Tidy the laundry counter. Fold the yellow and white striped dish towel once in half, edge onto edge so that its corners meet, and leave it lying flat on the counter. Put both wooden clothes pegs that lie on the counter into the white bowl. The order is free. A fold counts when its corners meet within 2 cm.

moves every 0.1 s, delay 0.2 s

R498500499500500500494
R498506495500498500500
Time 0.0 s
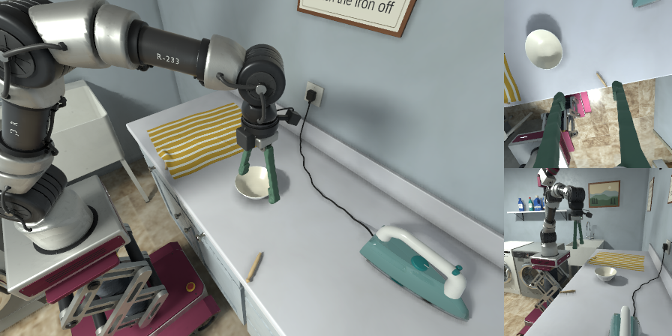C546 R504606343500600499562499422096e415527344

R498518489500495500485
R498530483500491500500
R498539478501488500489
R497544475501486500500
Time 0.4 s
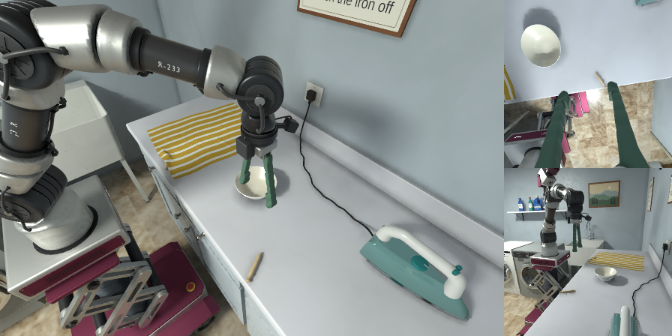C546 R504612340500600499566499425079e415527343

R497546474500486499488
R498547475500486499500
R498547477501486499494
R498546480500487499500
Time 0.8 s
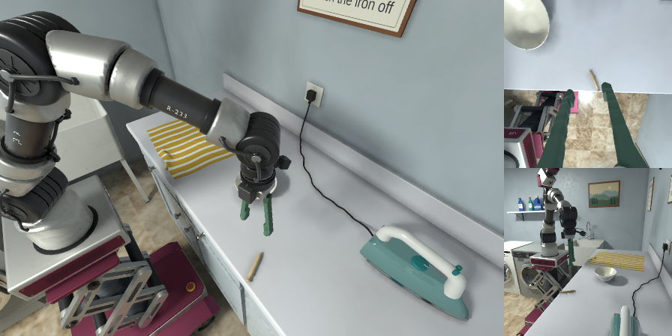C546 R503632330500600499581500441056e419530337

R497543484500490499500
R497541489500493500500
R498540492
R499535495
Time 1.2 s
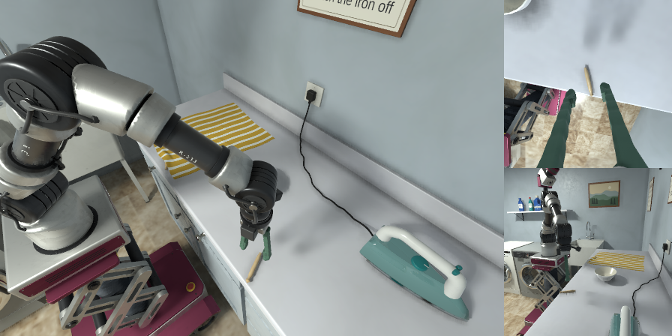C546 R502652322500600500590500456050e426536331

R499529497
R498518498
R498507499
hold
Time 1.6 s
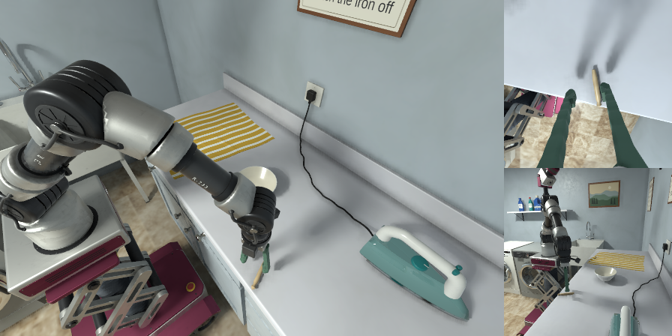C546 R502667321499600500590501457050e433544328

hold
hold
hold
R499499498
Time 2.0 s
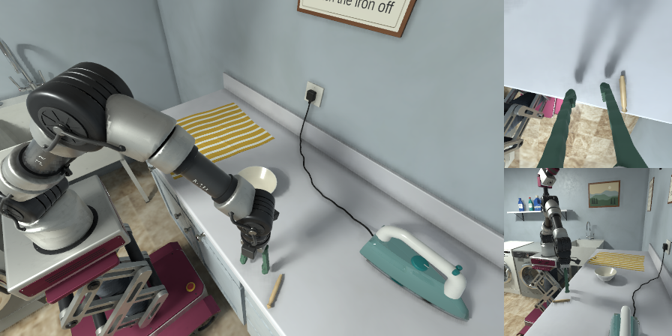C546 R502668321500600500590500457050e433544328

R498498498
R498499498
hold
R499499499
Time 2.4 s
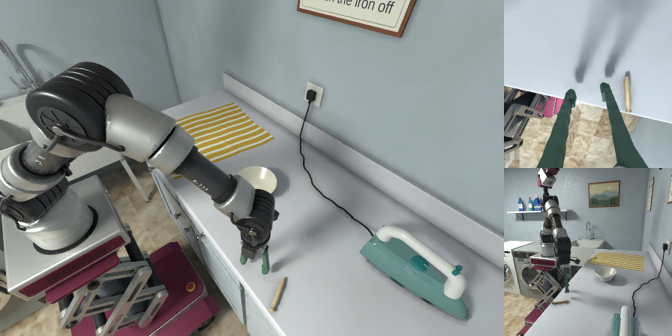C546 R502668320500600500590500457050e433544328

hold
R500498498
R504493493
R510489487
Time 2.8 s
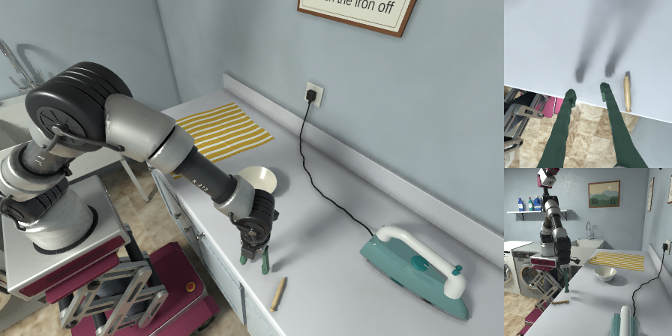C546 R502668320500600500590500457050e433544328

R518492479
R525498473501501500500
R528501470
R525502472
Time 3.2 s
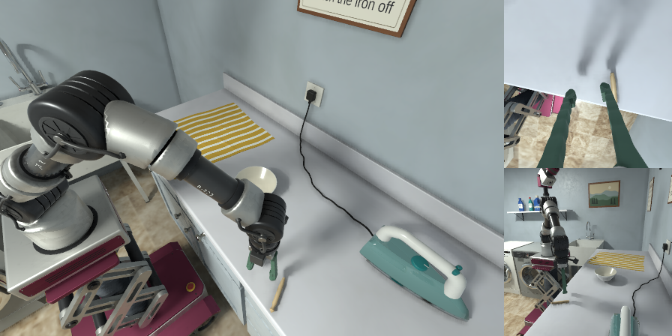C546 R508664313500600500590500457050e435546325

R517506480
R510509488
R504506494
hold
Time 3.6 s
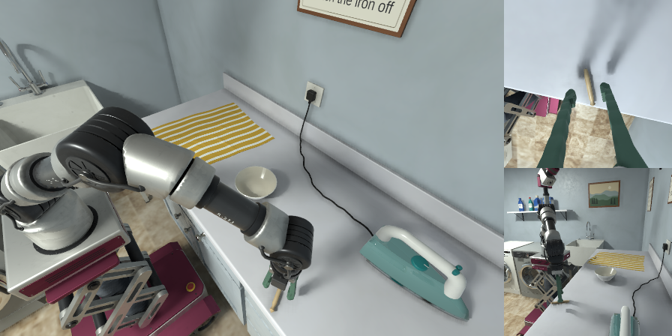C546 R518667303499600501590501456050e441557319

hold
hold
R499500499
R498502500500500499500
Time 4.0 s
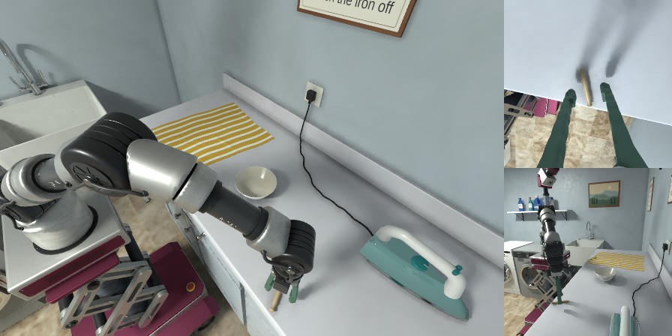C546 R519667302500600500590501456050e442559318

R497504500
R497505500
R498506499
R498506500
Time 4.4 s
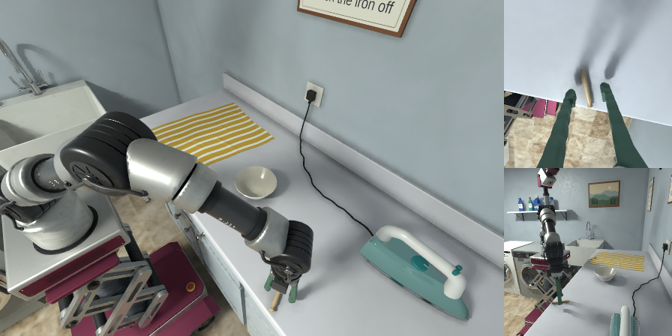C546 R519669303500600500590500456050e442559318

R498505500
R498504500
R498505499
R498505499
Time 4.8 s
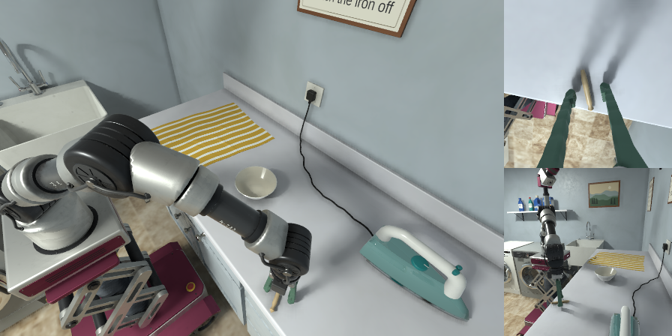C546 R518672303500600500590500456050e443560318

R498505499
R498505500
R498506500
R498499500500500500500
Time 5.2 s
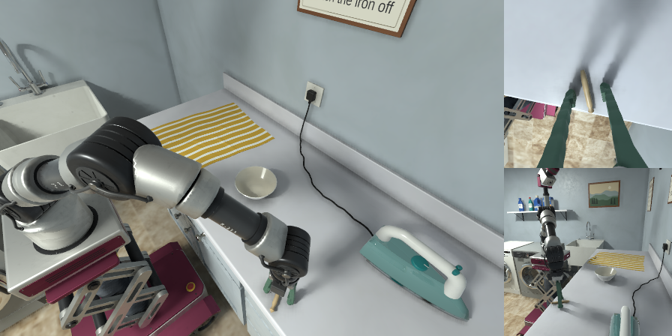C546 R518674303501600500590500456050e443561318

hold
hold
hold
hold
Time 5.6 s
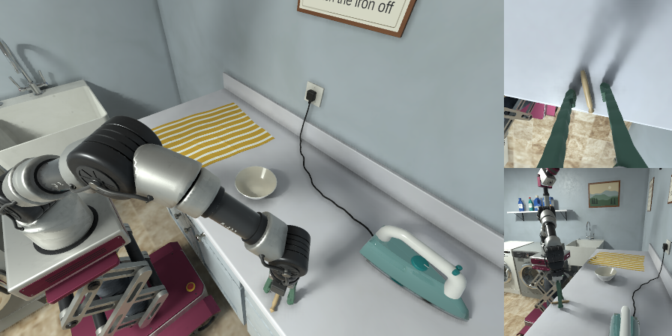C546 R518674303500600500590500456050e443561318

hold
R498498499500500500460
R499498499500500500460
R499498499500500500460
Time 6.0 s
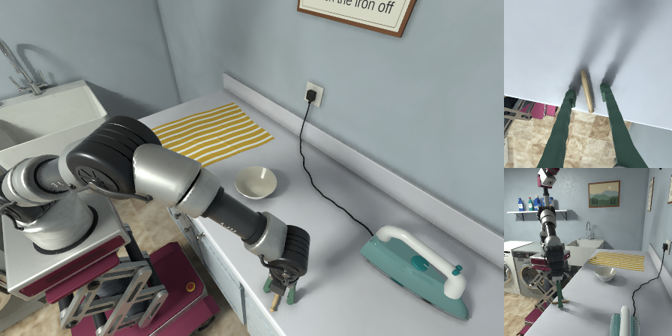C546 R518673303501600500590500456050e443561318

R499497499500500500476
R498487499
R498474500
R498461502
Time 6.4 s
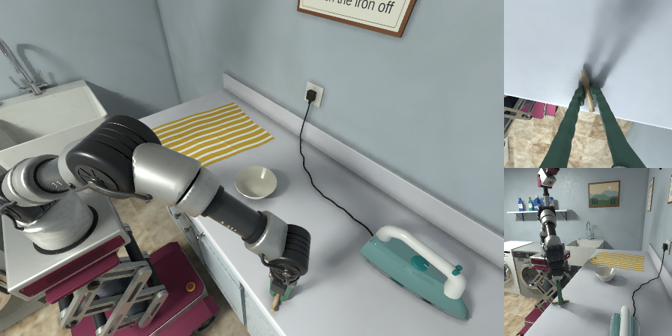C546 R518672303500600500590500456011e443560318

R497455507
R495457520500498500500
R493464533500496500500
R492478543500495501500
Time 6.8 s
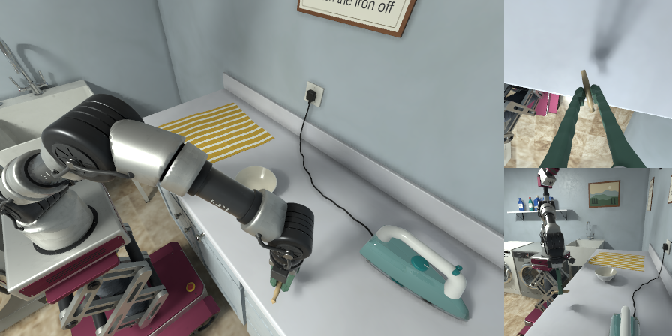C546 R518655305501600500590499457011e438553320

R491490547500494501500
R491497549500494501500
R490498550500494500500
R490499551501494500500
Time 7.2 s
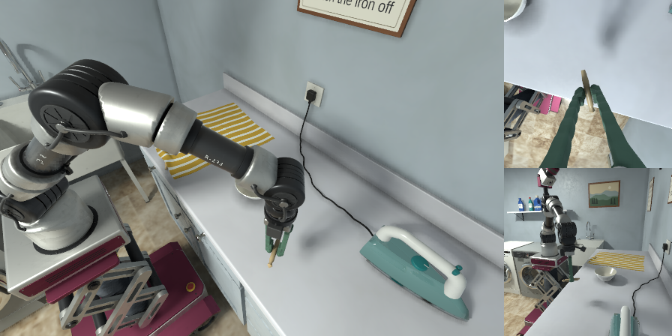C546 R515647325501600499593499464011e433544329

R490499551501495500500
R490500550500495501500
R491500550500494501500
R491499550501494500500
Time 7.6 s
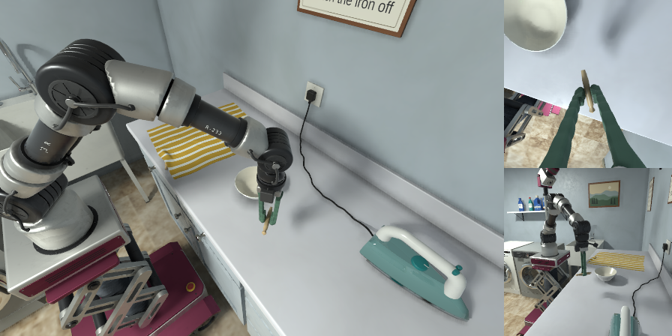C546 R511647348501600500596499472011e431540340

R490499549501494500500
R490499550501494500500
R491500551500495500500
R491502549500494500500
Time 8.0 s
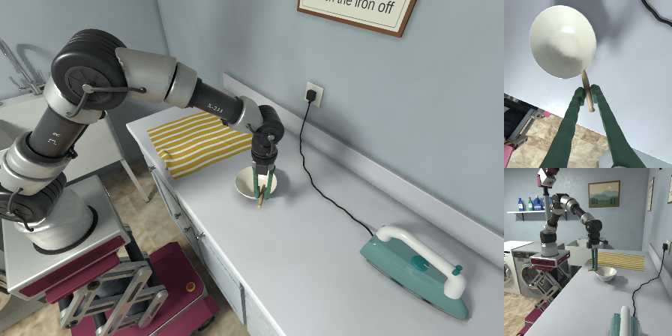C546 R508647370500600500598500481011e430539350

R491506544501494500500
R493513530
R496518515
R498512505
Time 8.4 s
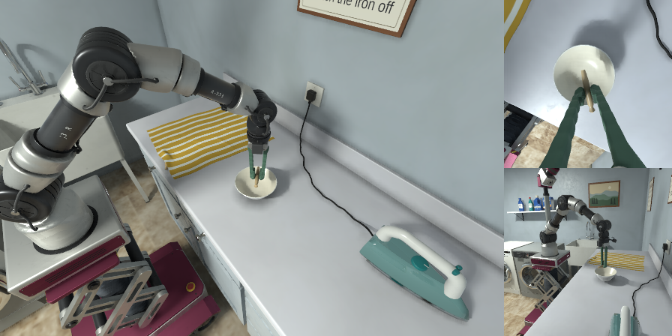C546 R505650391500600500599500489011e430541360

hold
hold
hold
R499508499
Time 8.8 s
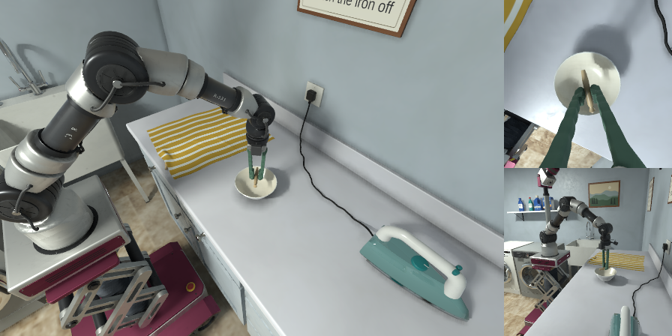C546 R505654394500600500599500489011e431544362

R499516500
R499520500
R499520499
R498519499
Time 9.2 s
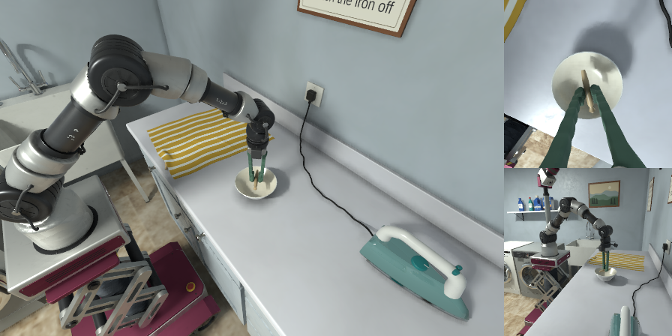C546 R505659394500600500599500489011e433545363

R498516500500500499521
R498509500
R499501499
hold
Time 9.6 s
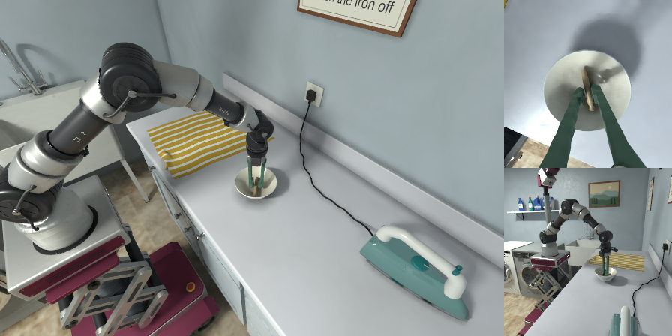C546 R505667394500600500599500489023e436549364

hold
hold
R499486499
R498471499
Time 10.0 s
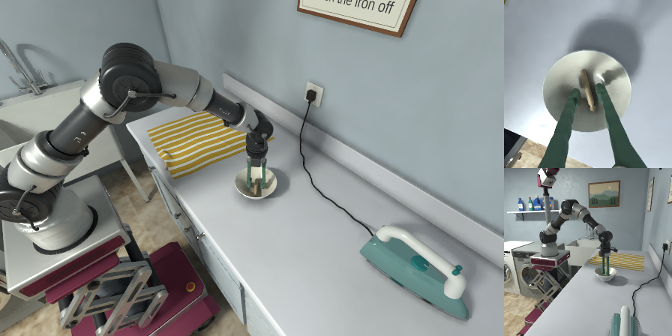C546 R505667394500600500599500489032e436549364

R495459500500499500500
R489455502
R474465507500497500500
R458481511500495501503
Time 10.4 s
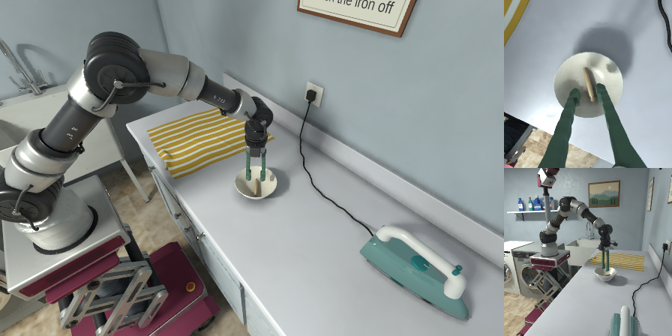C546 R504654394501600500599499490032e432544363

R450492513499494501500
R449498513499495500500
R448500514500495500500
R447500513500494501500
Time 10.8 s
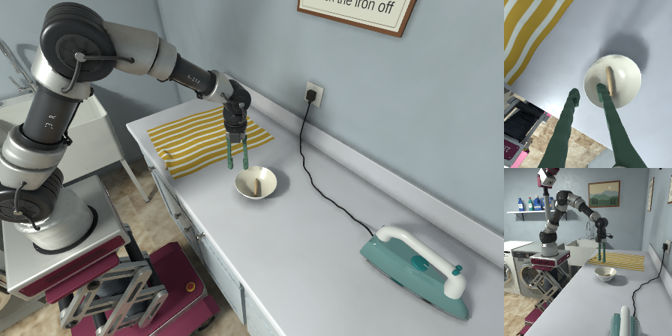C546 R486646400501600500600499497035e419533363

R448500513500494501500
R448501513500495501500
R448501513500495501500
R448500513500494501500
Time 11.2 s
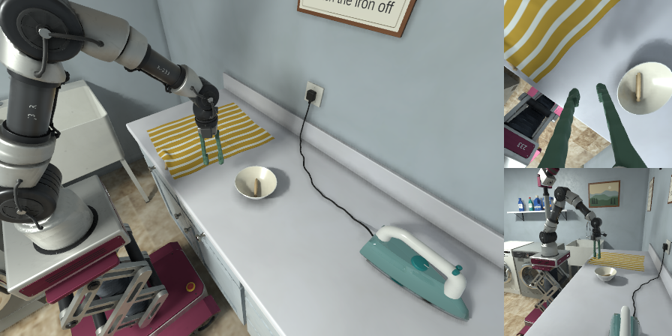C546 R464647407501600500600499505035e407525364

R448500514500494501500
R448500514500495501500
R448501513500495501500
R449502513500494501500
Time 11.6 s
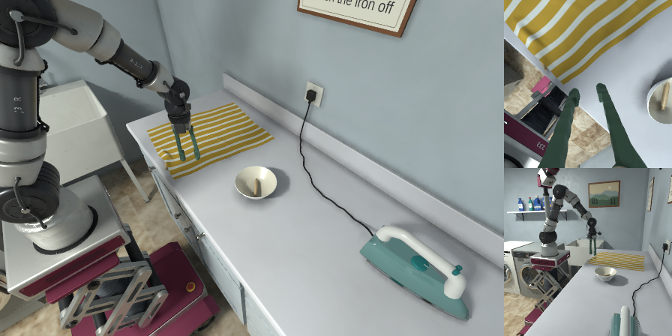C546 R441648413501600500599499513035e396520365

R452508512500494501500
R457516511500494500500
R468525508
R479531505500499501500
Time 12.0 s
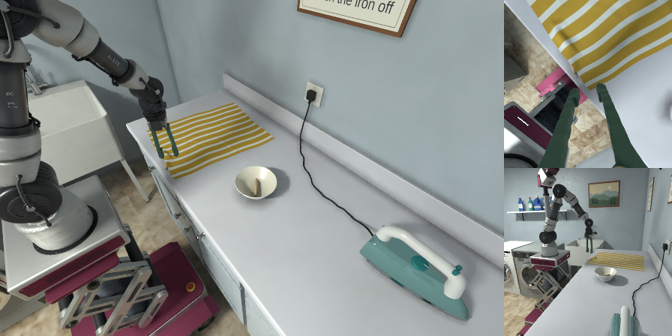C546 R420651419501600500598500522035e387517368

R489530502
R494525500
R497513499
R499503499
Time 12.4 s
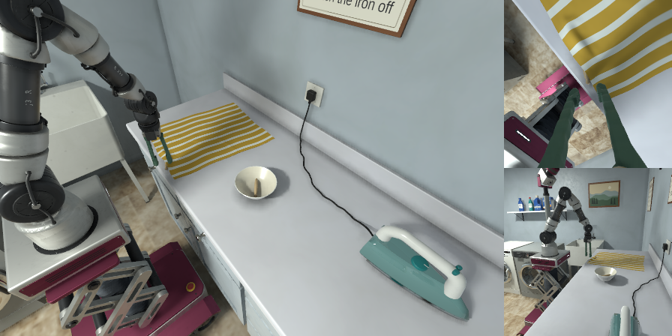C546 R412664422500600499597500524035e390521377

hold
hold
hold
R498502500
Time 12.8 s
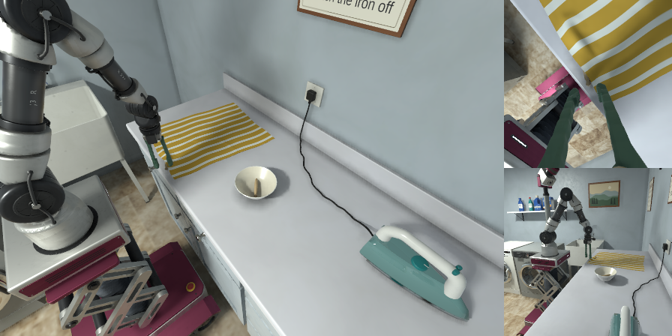C546 R412666422500600500597500524035e391523380

R498504500
R499505500
R499505500
R499505500
R498505501500499500500
